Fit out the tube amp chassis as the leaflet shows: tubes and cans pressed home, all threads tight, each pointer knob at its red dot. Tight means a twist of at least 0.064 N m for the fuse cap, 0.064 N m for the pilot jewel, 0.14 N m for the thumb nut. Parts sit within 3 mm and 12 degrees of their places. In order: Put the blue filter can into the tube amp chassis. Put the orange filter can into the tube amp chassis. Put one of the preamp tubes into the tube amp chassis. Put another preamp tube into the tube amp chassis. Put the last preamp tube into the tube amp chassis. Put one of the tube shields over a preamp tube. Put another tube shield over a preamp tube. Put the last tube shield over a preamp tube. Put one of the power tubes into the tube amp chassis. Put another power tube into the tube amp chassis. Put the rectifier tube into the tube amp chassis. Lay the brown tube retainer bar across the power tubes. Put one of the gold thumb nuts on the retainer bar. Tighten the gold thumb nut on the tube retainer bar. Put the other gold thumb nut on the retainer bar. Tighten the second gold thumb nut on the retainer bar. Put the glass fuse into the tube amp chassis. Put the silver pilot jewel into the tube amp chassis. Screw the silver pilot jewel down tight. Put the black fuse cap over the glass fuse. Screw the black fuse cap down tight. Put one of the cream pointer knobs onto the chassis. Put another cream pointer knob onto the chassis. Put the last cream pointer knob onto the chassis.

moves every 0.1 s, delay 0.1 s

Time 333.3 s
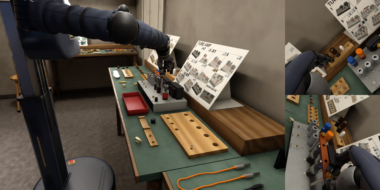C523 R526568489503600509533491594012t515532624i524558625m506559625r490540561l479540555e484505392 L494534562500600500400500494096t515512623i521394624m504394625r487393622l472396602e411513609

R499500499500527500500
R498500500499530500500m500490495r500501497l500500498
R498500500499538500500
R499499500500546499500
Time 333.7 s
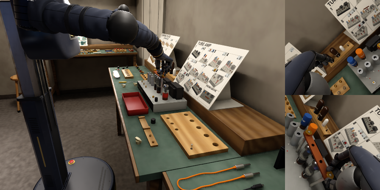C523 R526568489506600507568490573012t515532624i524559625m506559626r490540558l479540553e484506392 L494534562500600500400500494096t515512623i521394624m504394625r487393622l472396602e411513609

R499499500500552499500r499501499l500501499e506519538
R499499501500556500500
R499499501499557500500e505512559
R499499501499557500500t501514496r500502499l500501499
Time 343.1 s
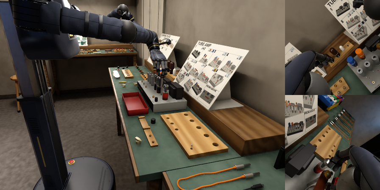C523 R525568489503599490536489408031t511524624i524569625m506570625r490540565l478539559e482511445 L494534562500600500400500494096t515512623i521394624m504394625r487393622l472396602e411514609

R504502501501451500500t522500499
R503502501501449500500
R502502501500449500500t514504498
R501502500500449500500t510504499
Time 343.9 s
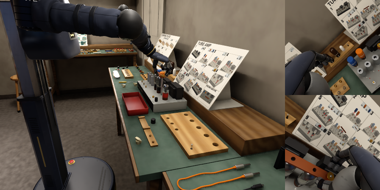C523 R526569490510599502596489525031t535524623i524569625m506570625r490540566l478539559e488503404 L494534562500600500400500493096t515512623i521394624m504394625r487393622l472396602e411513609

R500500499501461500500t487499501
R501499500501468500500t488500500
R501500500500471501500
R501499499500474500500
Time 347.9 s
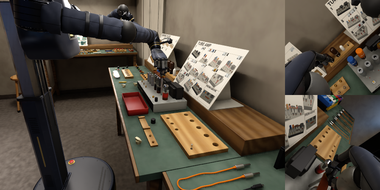C523 R526567490503599490530489405002t512539621i524554625m506558627r490542556l478541551e481511448 L494534562500600500400500494096t515512623i521394624m504394625r487393622l472396602e411514609

Rt500491502i500504500m500503499
Rt501483503i500513501m500514499r501498503l501499502
Rt503479503i501514501r501497504l501498503
Rt504476504i500512501m500508499r500499506l501499505
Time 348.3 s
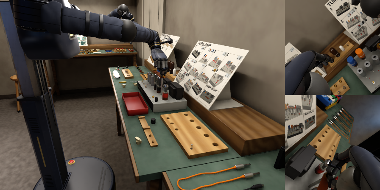C523 R526567489504599490529490405008t512537621i524558624m506562626r490542557l478540552e481510448 L494534562500600500400500494096t515512623i521394624m504394625r487393622l472396602e411514609

Rt505474504i500505501r500500504
Rt502493502r500501505l500500504
Rt500503500m501499500
Rt499510500
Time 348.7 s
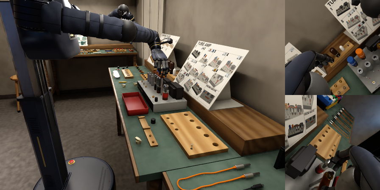C523 R526567490504600491529490405042t516513625i524570625m506571625r490540563l478539557e481510448 L494534562500600500400500494096t515512623i521394624m504394625r487393622l472396602e411514609

Rt499509500l501500501
Rt500507500
R501504499499498500500
R500504498499484500500
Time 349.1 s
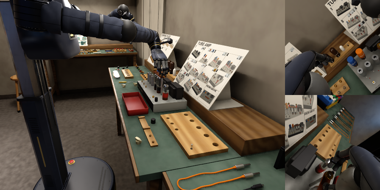C523 R526567490503600491529490405032t515522625i524569626m507570625r491540566l479539559e481510448 L494534562500600500400500493096t515512623i521394624m504394625r487393622l472396602e411514609

R500505497498466501500
R499506496498454501500
R499506496499448501500
R500506496500447501500
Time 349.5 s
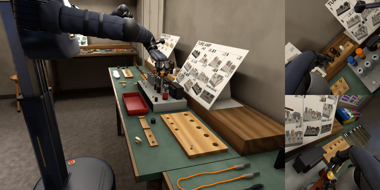C523 R526568490507599492566489425030t516524624i524569626m507570625r491540566l479539560e486509436 L494534562500600500400500494096t515512623i521394624m504394625r487393622l472396602e411514609

R501505497500447500500
R500500499500446500500
R499498499500446500500
R499498499500460499500
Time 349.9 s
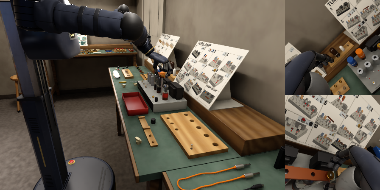C523 R526570489509600499599491493031t515524624i524569626m507570625r491540566l479539560e488505413 L494534562500600500400500494096t515512623i521394624m504394625r487393622l472396602e411514609

R499500499501481499500i500499500
R500501501t500505500i500494500m500496500
R501501501
Rt500505500i500494500m500495500
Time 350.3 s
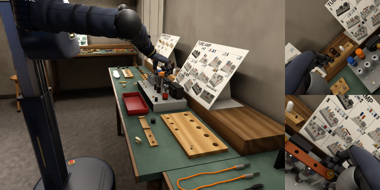C523 R526570489510599502595490529029t515525624i524568626m507569625r491540566l479539560e487504402 L494534562500600500400500494096t515512623i521394624m504394625r487393622l472396602e411514609

Rt500505500i500494500m500495500
Ri500494500
Rt500505500i500494500m500495501
R500503500499505500500t500505499i500493499m500495500
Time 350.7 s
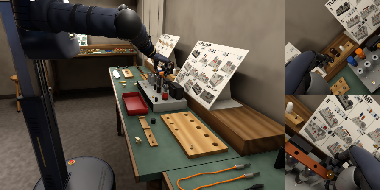C523 R526569489510599503595489528017t515530625i524561626m507563625r491540566l479539560e487504402 L494534562500600500400500494096t515512623i521394624m504394625r487393622l472396602e411514609

R501504500499513500500t500505500i500493499m500495500
R501504500500519501500t500506499m500493499e502505517
R500505499500520501500t500505500i499499500e502505519
R500506499499520500500t500500499m500494499e502504522
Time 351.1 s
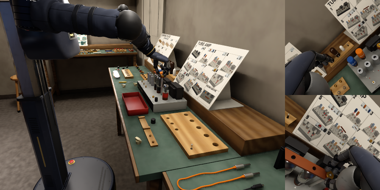C523 R526568489510599501599490513010t515533625i525556626m506559626r491540566l479539560e488504406 L494534562500600500400500494096t515512623i521394624m504394625r487393622l472396602e411514609

R501506500499520500500t500502499i498496499m500497499
R501506501500520500500t501516495i497489496m499492496r499500499l500500499
R501505501500521500500t503527490i496484494m499487493r499500497l500500497
R500506500499516501500t502522492i497489495m500490494l501500498
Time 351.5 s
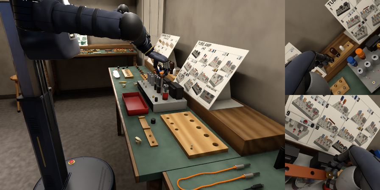C523 R526568489511599498598489484007t515534624i525556626m506557626r490540565l479539559e488506415 L494534562500600500400500494096t515512623i521394624m504394625r487393622l472396602e412514609

Rt501506498i498500499m501501498r500500499l501500500
Rt501489502i499510500m501514501r500500502l501500502
R505508500500500500500t500481503i499511499m501517502
Rt500477504i500513500m501518503r500500502
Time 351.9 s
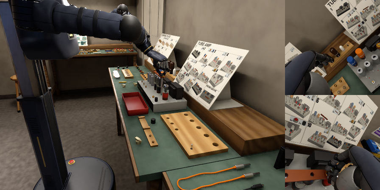C523 R524567489510599496595490471000t515543621i525559626m506554623r490540564l479539558e488507419 L493534561500600500400500494096t515512623i521394624m504394625r487393622l472396602e412514609

Rt501476503i499508499
Rt502476504i499502500m500503501
Rt503475504
Rt504474504
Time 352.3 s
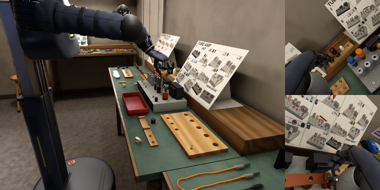C523 R526567489510599497595489470021t513535621i524571625m506571626r490540566l479539559e488507419 L494534562500600500400500494096t515512623i521394624m504394625r487393622l472396602e412514609

Rt504472504m500499499
Rt504470504
Rt505470505
Rt505470504
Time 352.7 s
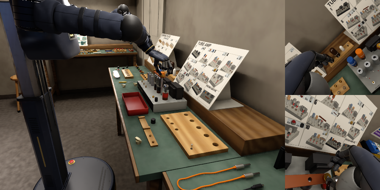C523 R527567489510599497595489470023t514532621i524570626m506570625r490540566l479539559e488507419 L494534561500600500400500494096t515512623i521394624m504394625r487393622l472396602e412514609

hold
Rt505470503
R494515504500491501500t505469503
R492518504500475501500t505468503e500499480
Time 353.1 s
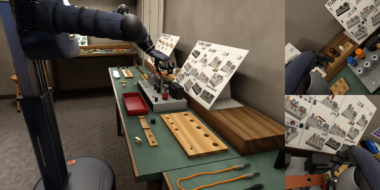C523 R527566488511599497595489470024t515531622i524570626m506570625r490540566l479539559e488507419 L494534561500600500400500494096t515512623i521394624m504394625r487393622l472396602e412514609

R492520503499463502500t506467502
R499507500500460500500t499502500
R499499499501468499500t496519499
R499498499501483499500t495521499
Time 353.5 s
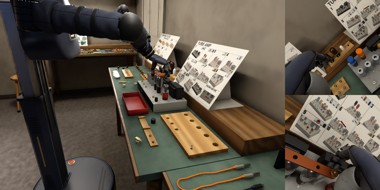C523 R525572490509600500599491515053t520502625i524570626m506570625r490540566l479539559e488506407 L494534562500600500400500493096t515512623i521394624m504394625r487393622l472396602e412514609

Rt497496499i500494500m500496501
Rt499497499m500496500
Rt500505499i500494499m500495500
Rt500507500i500493500m500494500
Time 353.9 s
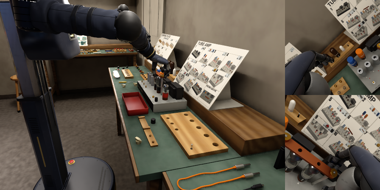C523 R525571490510600502595490529040t515513625i524567626m506567626r490540566l479539559e487505403 L494534562500600500400500493096t515512623i521394624m504394625r487393622l472396602e412514609

Rt500507500i500493500
Rt500505500m500495500
Rt500506500i499491499m500494500
Rt500506500i499490499m500494500
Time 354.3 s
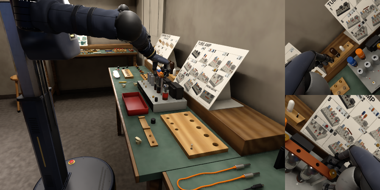C523 R525571489510599502595490529026t515522625i525563627m506562626r490540566l479539559e487505403 L494534561500600500400500494096t515512623i521394624m504394625r487393622l472396602e412514609

Rt500506500i499490499m500494500
Rt500506500i499495498m500493499
Rt500506500i499497498m500493499
Rt500506500
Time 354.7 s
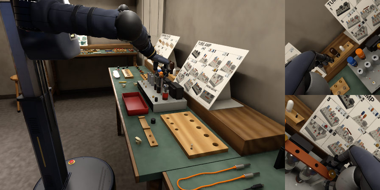C523 R526571489510599502595490528015t515528625i525560627m506556627r490540566l479539559e487505403 L494534562500600500400500494096t515512623i521394624m504394625r487393622l472396602e412514609

R497502503500504501500t500507500
R496501504500511501500t500508499e502501513
R496502506500517500500t501508499i499496499e502504518
R496502507500519500500t502508499e502505522
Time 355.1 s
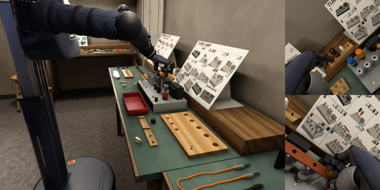C523 R526571488510600501597490520008t513533625i525560626m506552626r490540566l479539559e487505404 L494534561500600500400500494096t515512623i521394624m504394625r487393622l472396602e412514609

R497502507501520500500e502505524
R498502506501520500500t503507499e501507523
R498502506500520500500t504509498i498493498m500496498e500508523
R499502506500519500500t505521492i497485495m500490495r500500498l500501498e500506524
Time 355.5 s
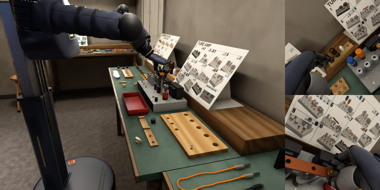C523 R525571488510599499599490491004t512537625i525562627m506551626r490540566l479539559e488507413 L494534561500600500400500494096t515512623i521394624m504394625r487393622l472396602e412514609

R500502506500515500500t503510497i498490498m500499498r500500499l500500499e499507519
Rt500498501i498496499m500507502r500500501l500500501e499505511
R505506508501502501500t498490502i498499498m501514503r500500501
R505509510t498482501i498509499m501520503r500500501l501500501
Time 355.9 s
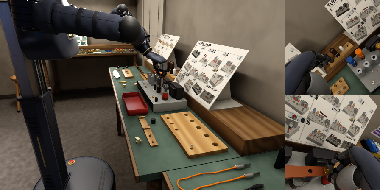C523 R524569487511599496595488471000t516544623i526564627m505545622r490540565l478539559e488508418 L493533561501600500400501494096t515512623i521394624m504394625r487393622l472396602e412514609

R503509511t500483500i498509499m501517501
R501506505t502489500i499505499m500514501
R499501502i499499499
hold
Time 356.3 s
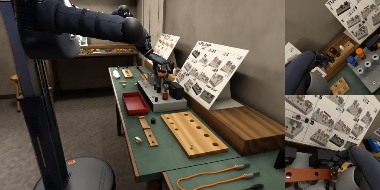C523 R525572490509600496595490471029t514525624i524572626m506567625r490540566l479539560e488509420 L495535562500600500400500493096t515512623i521394624m504394625r487393622l472396602e411514609

L500499498
R500500499
hold
hold
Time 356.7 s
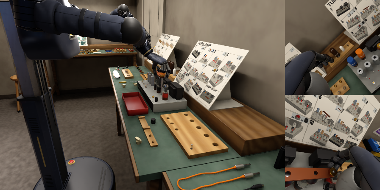C523 R525571490509600496595490471031t515523625i523570625m506570626r490540566l479539560e488509420 L494534562500600500400500493096t515512623i521394624m504394625r487393622l472396602e412514609

R499500501 L499500500
hold
hold
R502496499501484499500
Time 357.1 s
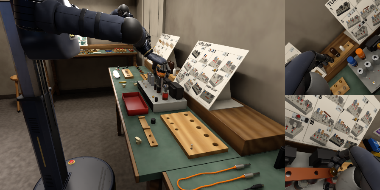C523 R525571490509600496595490471031t515523625i523570625m506570626r490540566l479539560e488509420 L494534562500600500400500494096t515512623i521394624m504394625r487393622l472396602e412514609

R503493498501467499500e501487463 L500500500
R502494496500460500500e499485457
R500497497500462500500e497488463
R500499499501476500500
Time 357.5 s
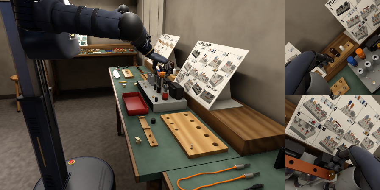C523 R526570490510599500599490508031t515523625i523570625m506570626r490540566l479539560e488505408 L494534562500600500400500494096t515512623i521394624m504394625r487393622l472396602e412514609

R500500500501491500500t500506500i500497500m500495500
Rt500507500i500496500
Ri500496500m500494500
Rt500505500i500496500m500494500
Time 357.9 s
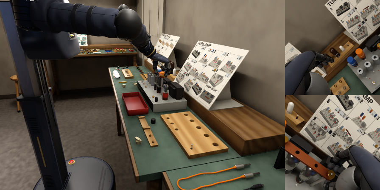C523 R525569489510599503595489529024t515527625i523568625m506566626r490540566l479539560e487504402 L494534562500600500400500494096t515512623i521394624m504394625r487393622l472396602e412514609

Rt500504500i500496500m500494500
Rt500505500i500496500m500494500
R500501500500501500500t500505499i500495500m500494499
R500502501500508500500t500506499i500495500m500494499
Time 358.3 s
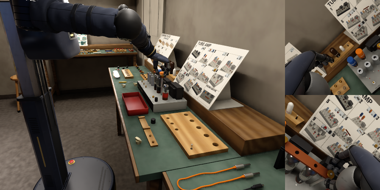C523 R525569489510599503595489528015t515532625i523563625m506560626r490540566l479539560e487503402 L494534562500600500400500494096t515512623i521394624m504394625r487393622l472396602e412514609

R500503502500516500500t500505500i500495500m500494499
R500504503500519500500i500493500m501494500
R500505504500520501500t501505500i500492499m501495500e502506522
R500505504500520501500t501507500i499491499m501500500e502504524
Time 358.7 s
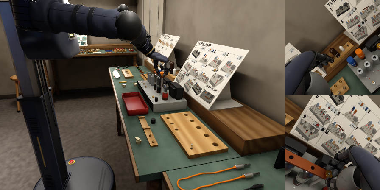C523 R526568488511599501599489510008t514535625i525561627m506555626r490540566l479539560e488505407 L494534561500600500400500494096t515512623i521394624m504394625r487393622l472396602e412514609

R500505504500520500500t502508499i498495498m500501499
R500506504499520500500t503510497i497492497m500494497
R501506503500519500500t503513496i497491497m500490497r500500499l500500499
R501506502500512501500t501505499i499496500m500495499
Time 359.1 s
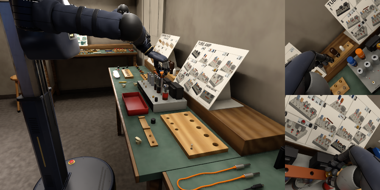C523 R525568489511599498597489480006t513536625i525557626m506557627r490540566l479539560e488507416 L494534562500600500400500494096t515512623i521394624m504394625r487393622l472396602e412514609

Rt501499500i500502500m500501499r500500501l500500501
Rt501494500i500507500m500507499r500500501l500500501
Rt502487499i500514499m500513499
Ri498511499m500514499l501500500
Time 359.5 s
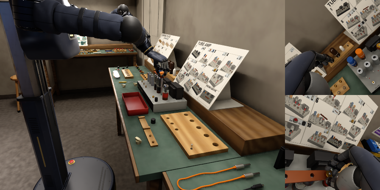C523 R525568489510599497595489470010t513534625i526561627m506557626r490540566l478539560e488508419 L494534561500600500400500494096t515512623i521394624m504394625r487393622l472396602e412514609

Ri498506499m500509500
Rt501497500m500504500
R499499499i499499500
hold
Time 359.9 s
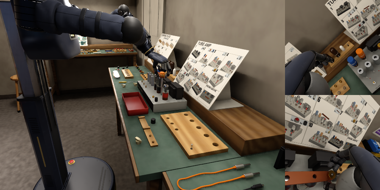C523 R526569490510599497595490470032t514524624i524571626m506570626r490540566l479539560e488509419 L494534562500600500400500493096t515512623i521394624m504394625r487393622l472396602e412514609

Ri500499500
hold
hold
hold
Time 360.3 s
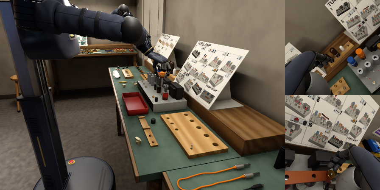C523 R526569490510599497595490470032t515523624i524570626m506570626r490540566l479539560e488508419 L494534562500600500400500494096t515512623i521394624m504394625r487393622l472396602e412514609

hold
hold
R500499499500484500500
R501499499500467500500e501487467
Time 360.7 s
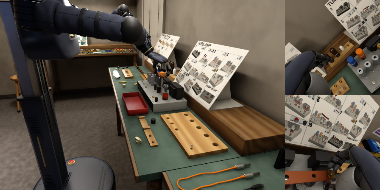C523 R525569489510599497595490470032t515523624i524570626m506570626r490540566l479539560e488508419 L494534562500600500400500494096t515512623i521394624m504394625r487393622l472396602e412514609

R500499498500460500500
R500499498500462500500
R500499499500476500500
R499499500501491500500t500504500i500494500m500495500
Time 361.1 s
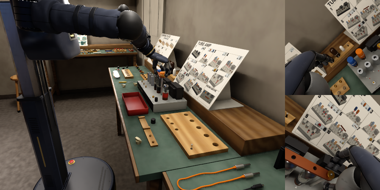C523 R526569489510599502597490521032t515523624i524570626m506570626r490540566l479539560e488504405 L494534562500600500400500494096t515512623i521394624m504394625r487393622l472396602e412514609

Rt500505500m500494500
R500500500t500505500i500493500m500494500
R500500499500500500500t500505500i500493500m500494500
Rt500504500i500493500m500494500
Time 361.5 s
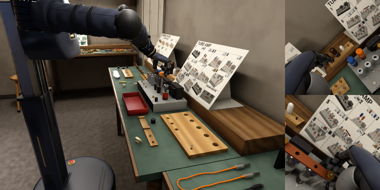C523 R526569490510599503595489528022t515528624i524564626m506565626r490540566l479539560e487504402 L494534562500600500400500494096t515512623i521394624m504394625r487393622l472396602e412514609

Rt500504500i500493499m500494499
R500501500t500505500i500492499m500494499
Rt500505500i499492499m500494499
R500503500500501500500t500506500i499498500
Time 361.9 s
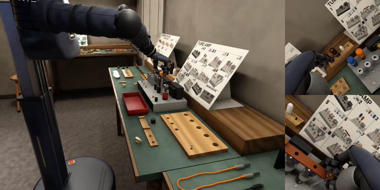C523 R526568489510599503595489528012t515531625i525557626m506559626r490540567l479539560e487504402 L494534562500600500400500494096t515512623i521394624m504394625r487393622l472396602e412514609

R500503499500508500500t500506499m501499499
R501504499499516501500t500507500e502503515
R501504500499520501500t500504500e503502522
R501504500500520500500t501513496i498491497m500491497r500500498l500500499
